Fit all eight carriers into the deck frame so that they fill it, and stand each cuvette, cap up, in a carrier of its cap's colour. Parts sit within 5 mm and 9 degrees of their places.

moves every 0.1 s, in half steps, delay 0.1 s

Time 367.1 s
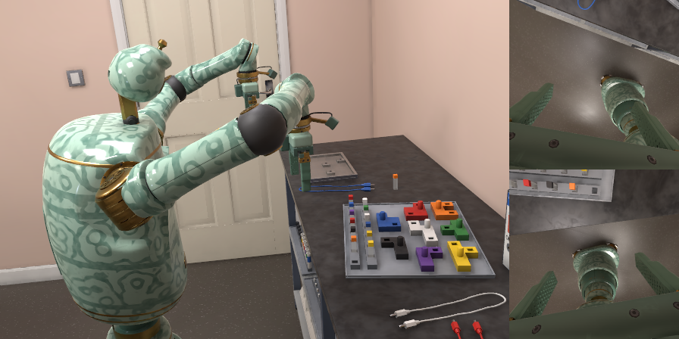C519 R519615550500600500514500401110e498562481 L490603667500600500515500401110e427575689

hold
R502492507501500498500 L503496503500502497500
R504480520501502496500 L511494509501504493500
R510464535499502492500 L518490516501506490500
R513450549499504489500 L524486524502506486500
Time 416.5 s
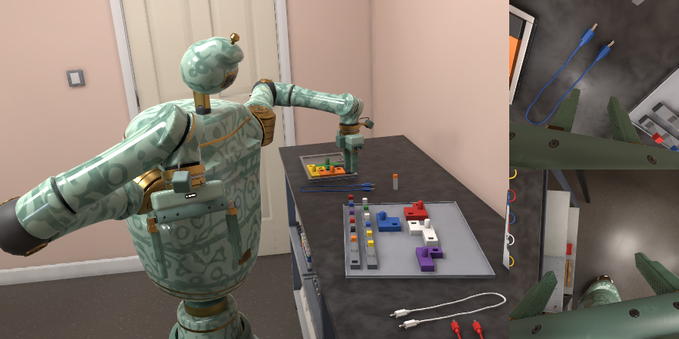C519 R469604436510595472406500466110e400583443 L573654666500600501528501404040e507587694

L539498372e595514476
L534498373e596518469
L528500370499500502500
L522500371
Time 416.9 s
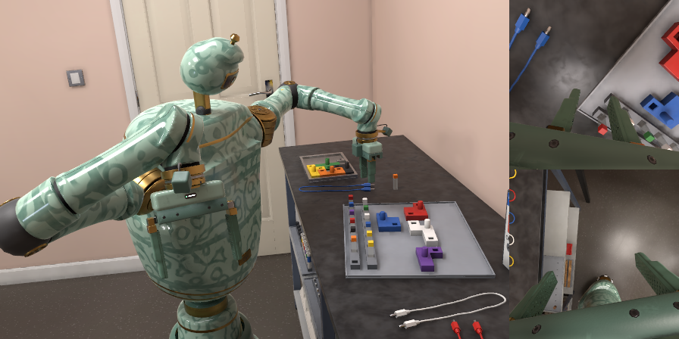C519 R469604436510595472406500466110e400583443 L580654639500600501528501404040e528591687

L519498368
L513498369
L508498366e590532424
L503500368
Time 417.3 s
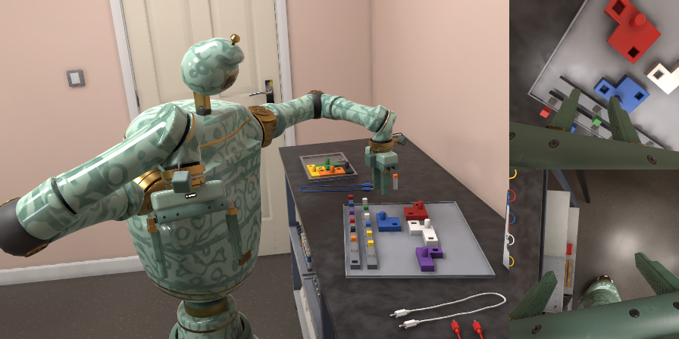C519 R470604436510595472406500466110e400583443 L584655611499600501529501404040e548599673

L502498372
L497500378
L496500388
L498504405
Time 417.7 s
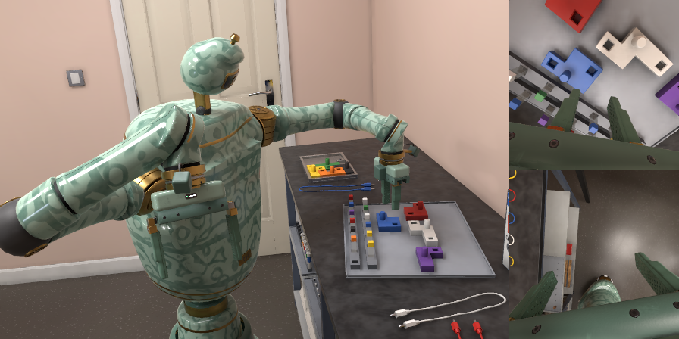C519 R470604436510595472406500466110e400583443 L584654585499600501529501404040e563603654

L498508426
L498512451
L498512469
L499510486
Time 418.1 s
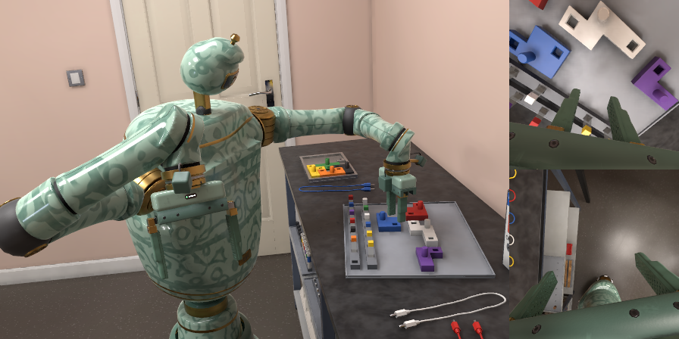C519 R470604436510595472406500466110e400583443 L584657573500600501529501404040e567605643

hold
L500500500
hold
hold
B497505501
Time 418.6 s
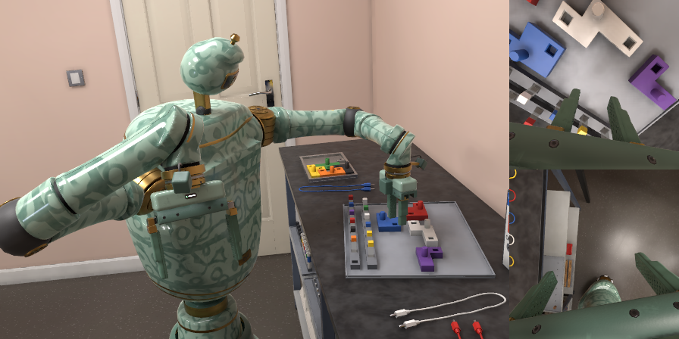C519 R470604436510595472406500466110e400583443 L584657573500600500529500404040e567605642

B490515502
B484524504
B479531506
B476535507
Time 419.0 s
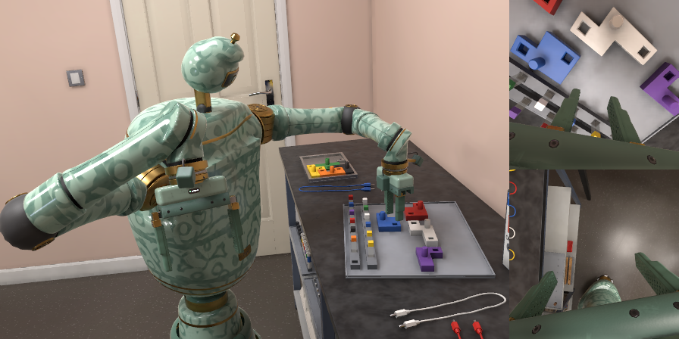C519 R471604447511595472406500465110e401583453 L584657585500600500530500404040e566605654

B476535506
B479531505
B483525505
B489517503
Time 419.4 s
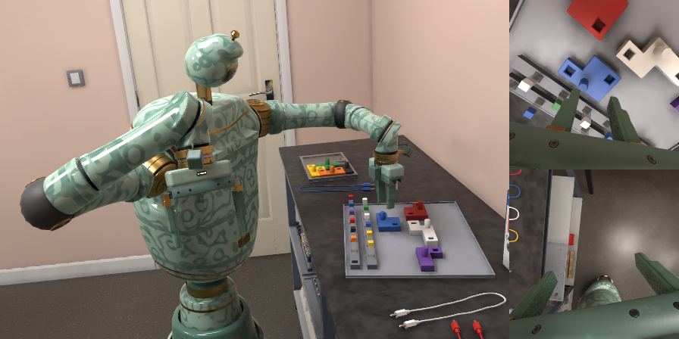C519 R472604464511595472407500464110e402583468 L583657603500600500531500405040e564605672

hold
hold
hold
hold
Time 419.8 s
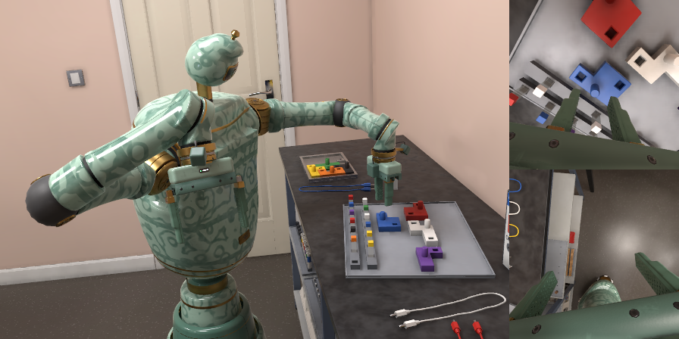C519 R472604465511595472407500464110e402583470 L583657605500600500531500405040e564605674

hold
hold
hold
L500504497
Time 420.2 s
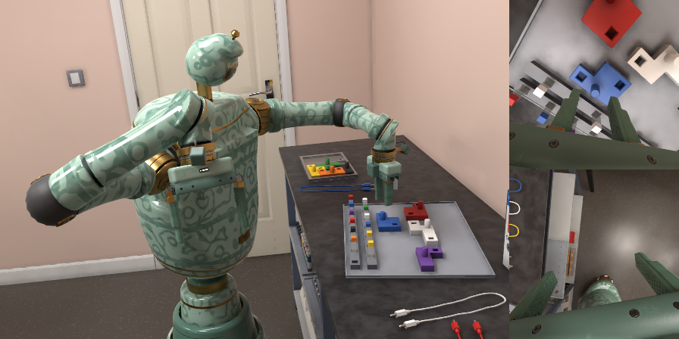C519 R472604465511595472407500464110e402583470 L583657605500600500531500405040e564605674

L498512496
L498528496
L498542499
L499548502
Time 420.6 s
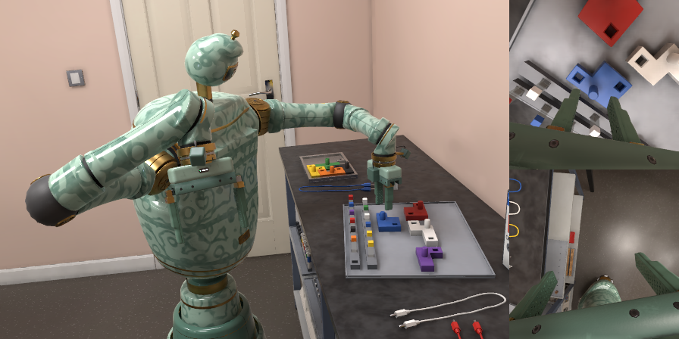C519 R472604465511595472407500464110e402583470 L583663604500600500531500405040e564608673

L499546502
L500532500
L500514500498500499460
hold
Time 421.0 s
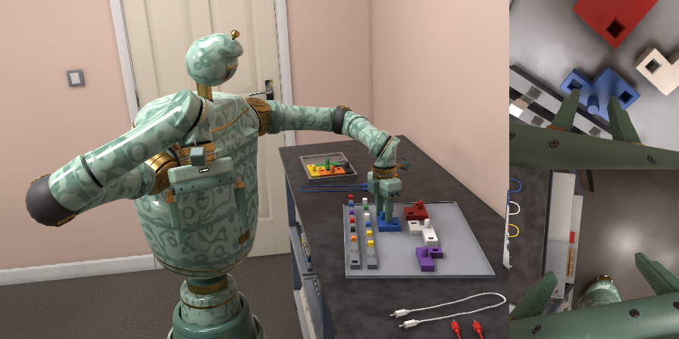C519 R472604465511595472407500464110e402583470 L583670604500600500531500405031e563611673

hold
hold
L498496499
L498480499
L499458502
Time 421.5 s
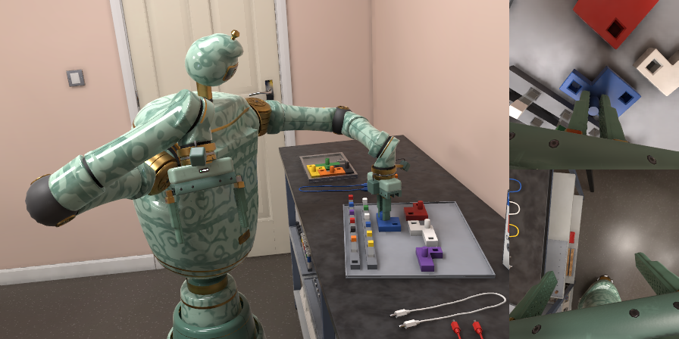C519 R472604465511595472407500464110e402583470 L583670604500600500531500405015e563611674

L501432508500504500500
L500418521500510500500
L500428558500526500500
L498450597502542501500
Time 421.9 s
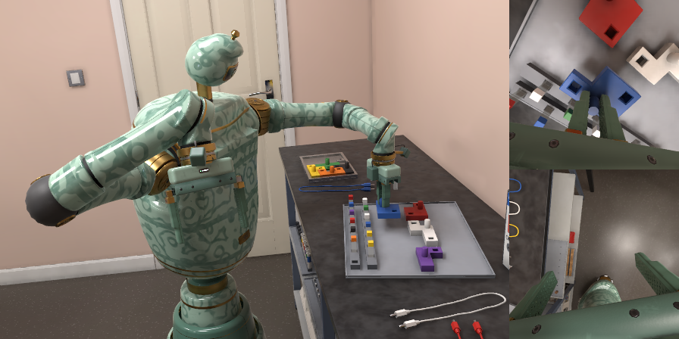C519 R472604465511595472407500464110e402583470 L583656607501600499526499403015e562603679

L497474622502550501500
L495492628502552501500
L494498629500552500500
L492500631500550500500
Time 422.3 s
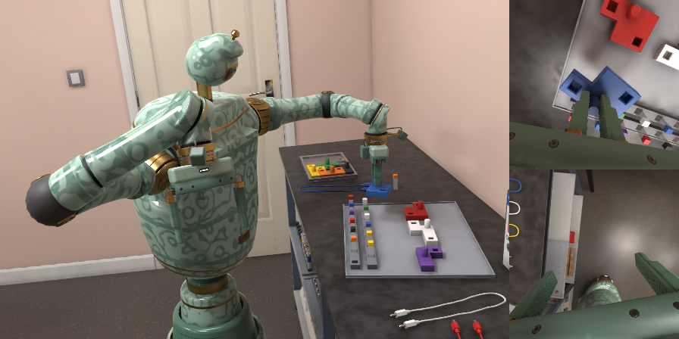C519 R472604465511595472407500464110e402583470 L582651632500600500491500400015e549600700

L489500631500546500500
L488500633502544501500
L485498630502542501500
L481498629500540500500
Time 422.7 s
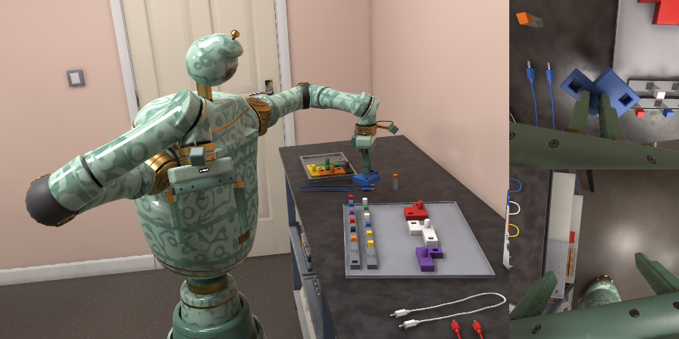C519 R472604465511595472407500464110e402583470 L579651659499600500458500409015e530592715

L476498628500538500500
L475500627501536498500e412482532
L472500627501534498500e415492524
L469500624500530500500e416496520
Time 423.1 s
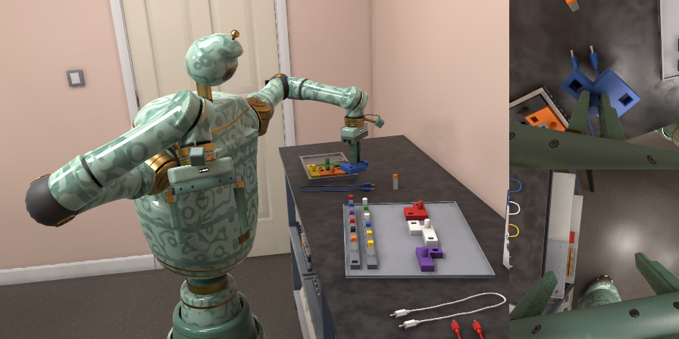C519 R472604465511595472407500464110e402583470 L574651686500600500436500423015e510587722

L463498625502528501500e422498514
L462498623503526500500e428502509
L459498623501522498500e431508506
L456498624501520498500e438516504
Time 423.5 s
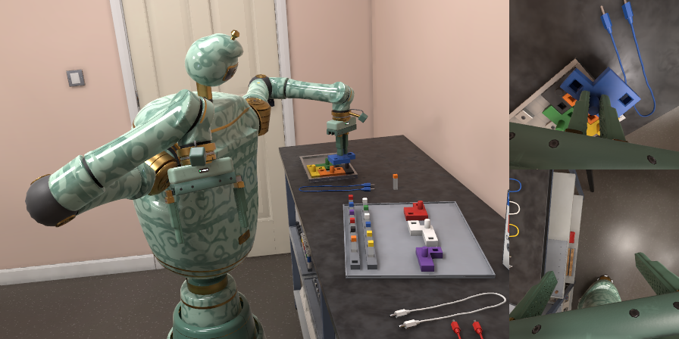C519 R472604465511595472407500464110e402583470 L566651712499600500422499437015e494588724

L452498623503518500500e443518501
L452500620503516500500e453518499
L454502614503514500500e464520498
L458508604503510500500e477522499
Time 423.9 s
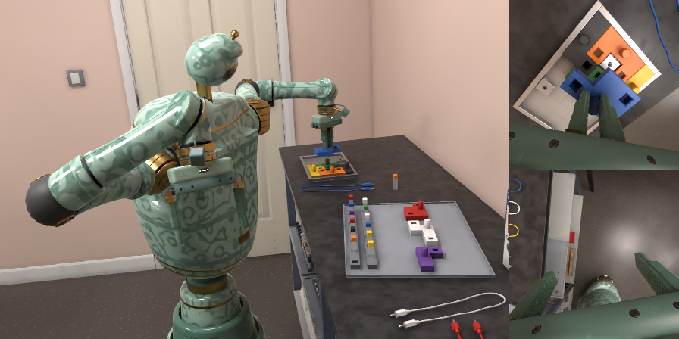C519 R472604465511595472407500464110e402583470 L555651737499600500415500447015e484592724

L467528580502506501500
L480546551502504501500
L493546523
L499538507
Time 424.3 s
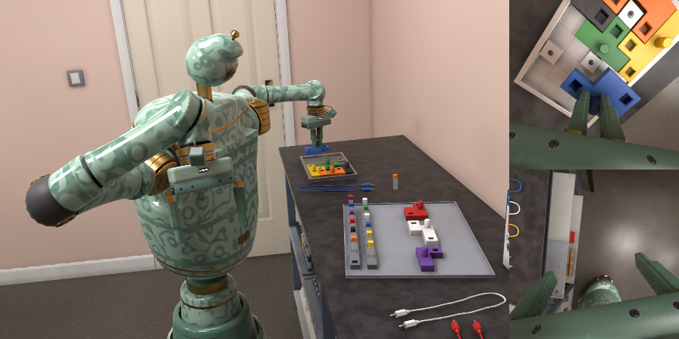C519 R472604465511595472407500464110e402583470 L549658752499600500413499451015e483597724

L502522501501500498500
L501510498
hold
hold
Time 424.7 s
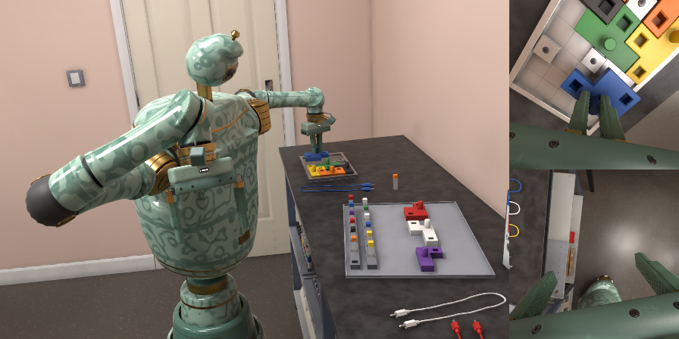C519 R472604465511595472407500464110e402583470 L549663752499600501413500451015e483599724

hold
hold
hold
L499498502
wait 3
L498502496500494500500
L498508493500490500500
L500522494500492500500e498516499
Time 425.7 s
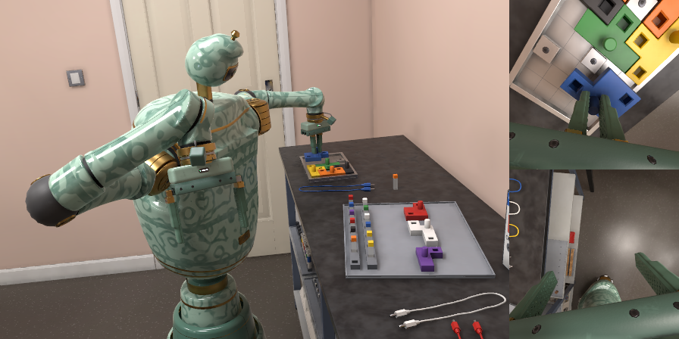C519 R472604465511595472407500464110e402583470 L549663751499600501414500449015e483599724

L500534497
L501532498
L501520496
hold
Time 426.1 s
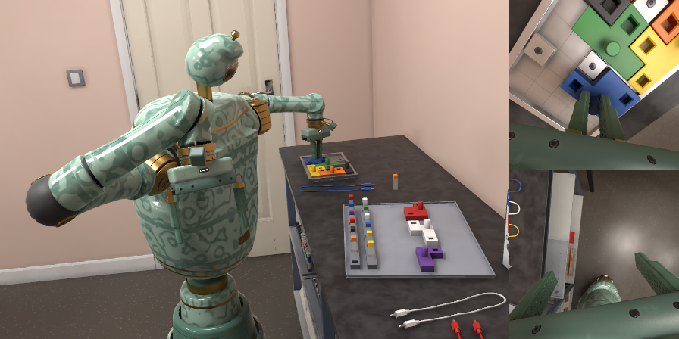C519 R472604465511595472407500464110e402583470 L549669751499600501415500447015e483602724

hold
hold
L499502502500500500516
hold
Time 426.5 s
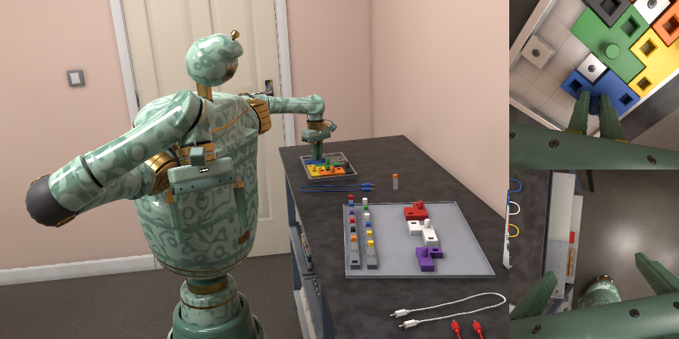C519 R472604465511595472407500464110e402583470 L549669750499600501415500447023e483602724

hold
hold
L498494499
L498474499
L501450496500498500500
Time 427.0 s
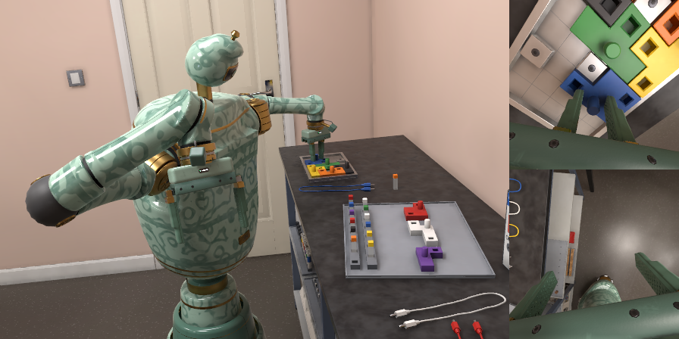C519 R472604465511595472407500464110e402583470 L549669750499600501415500447031e482601724

L512434474500486500500
L523432446499468502509e509454502
L539454415499452502500e520456501
L549480394499442502500e534456500
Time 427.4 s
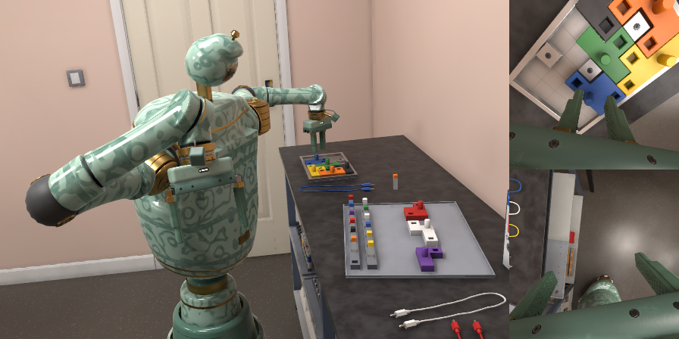C519 R472604465511595472407500464110e402583470 L552656743499600501424500435040e484592724

L554494383499438502500e548462499
L554498380497438500500e557472499
L554500380497440500500e566478497
L554500383497446500500e572486493
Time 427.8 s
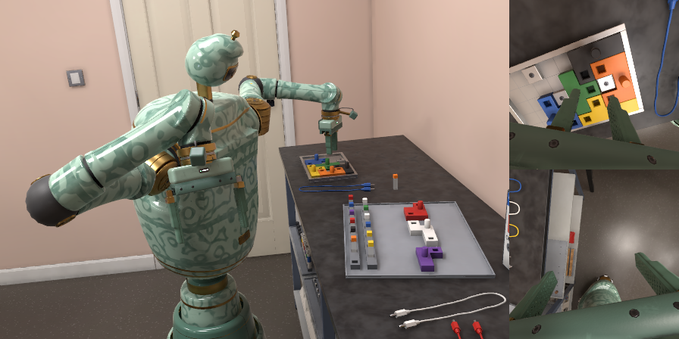C519 R472604465511595472407500464110e402583470 L564654719499600501459500409040e495586724

L554500380499448502500e581494489
L554500383500452500500e585504484
L554500383500454500500e589514479
L554498383498456499500
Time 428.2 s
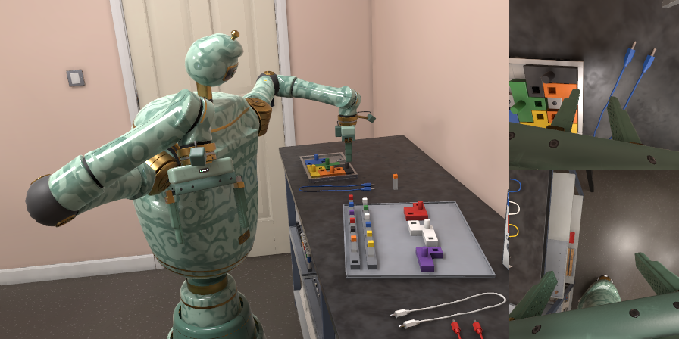C519 R472604465511595472407500464110e402583470 L576654695499600501495501400040e514586721

L553498384498460499500
L554500386498464499500
L557500383500466500500
L556498384500468500500
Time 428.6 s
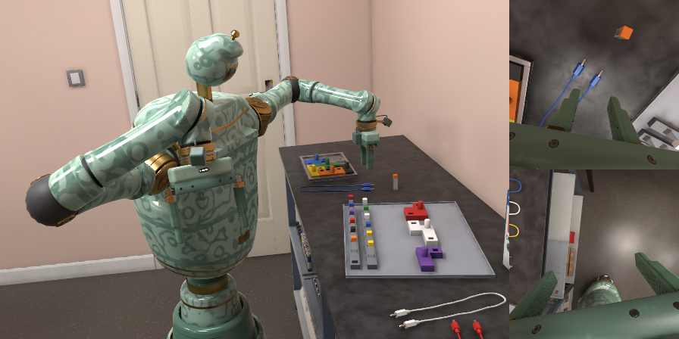C519 R472604465511595472407500464110e402583470 L588654670500600500523500403040e534594712

L555498381498472499500
L554498383500474497500e585538417
L556498384501478498500
L554498386501480498500
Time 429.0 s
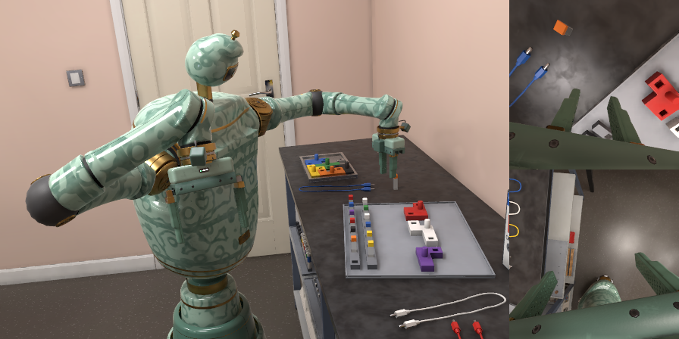C519 R472604465511595472407500464110e402583470 L600654646500600500542500409040e552603695

L551502393498484499500
L546506405500488497500
L537516424500492497500
L529526443
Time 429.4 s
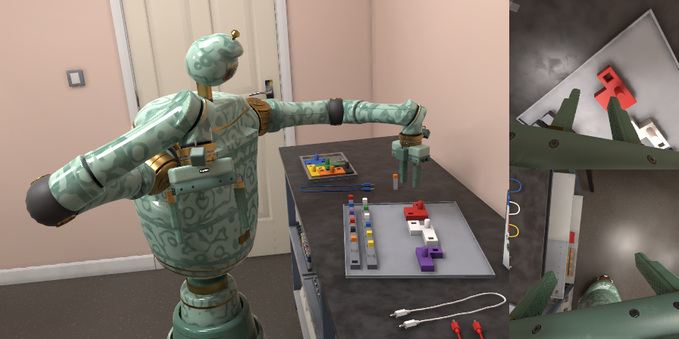C519 R472604465511595472407500464110e402583470 L610655624499600500552501414040e563607676

L518530468498498499500
L509526487
L504516498
hold
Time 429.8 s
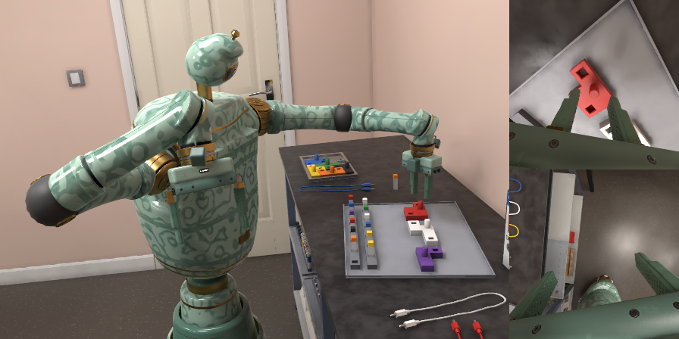C519 R472604465511595472407500464110e402583470 L613661618499600500553500415040e565609670

hold
hold
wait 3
L500500503
hold
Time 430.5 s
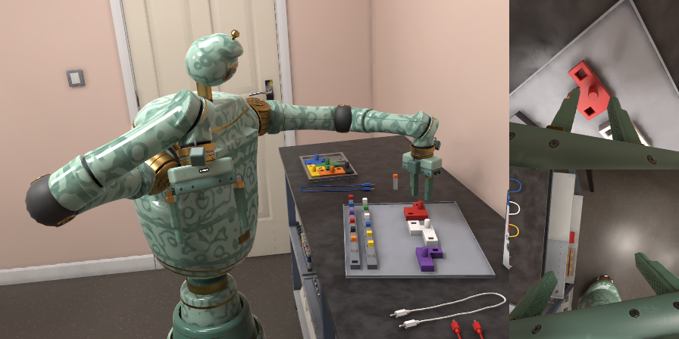C519 R472604465511595472407500464110e402583470 L614661618500600500553500415040e565609671

L499498502
hold
L500500500
L499510502
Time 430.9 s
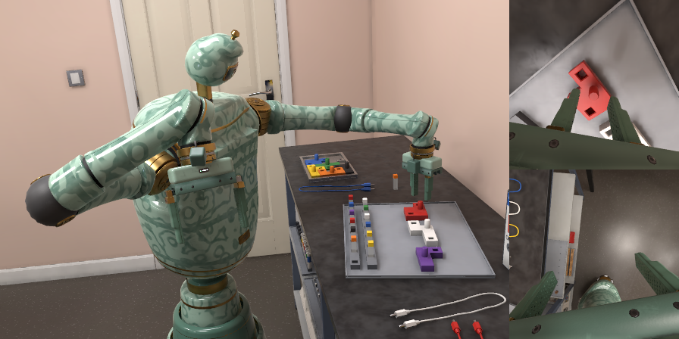C519 R472604465511595472407500464110e402583470 L614661618500600500553500415040e565609671

L499520502
L499532502500498500500
L500540500
L500532500
